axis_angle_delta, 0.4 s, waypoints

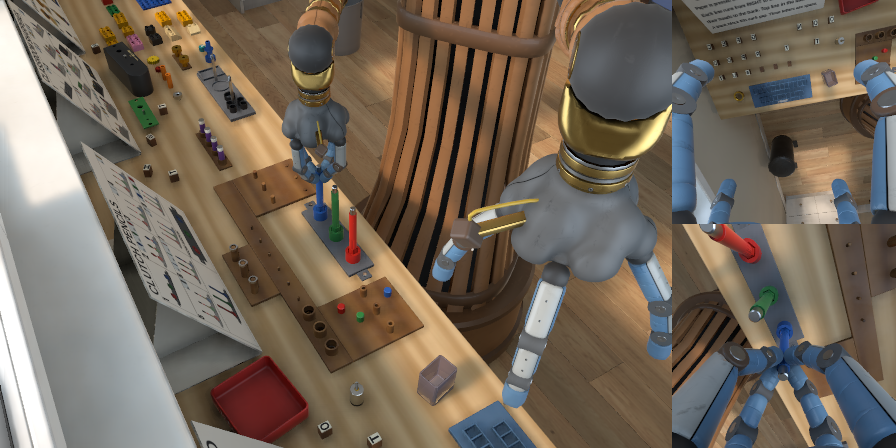R 430 -141 138, 0 0 -100, -19 -98 0, 10, tips 0 -15 179, 14 0 179, 0 15 179, -16 0 179. L 849 359 480, 0 0 -100, 0 -100 0, 195, tips 0 110 179, 110 0 179, 0 -110 179, -110 0 179. Camera 1302 361 1020, -61 -33 -72, -45 89 -2

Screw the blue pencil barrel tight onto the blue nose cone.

right position: 0.1 0.0 -0.1; rotation: -0.01 0.01 -1.00 11.4; gripper: 1.7; thumb: 0.0 -0.4 0.0; index: 0.3 0.0 0.0; middle: 0.0 0.3 0.0; ring: -0.3 0.0 0.0
left position: 0.0 0.0 0.0; rotation: 0.36 -0.93 0.02 0.1
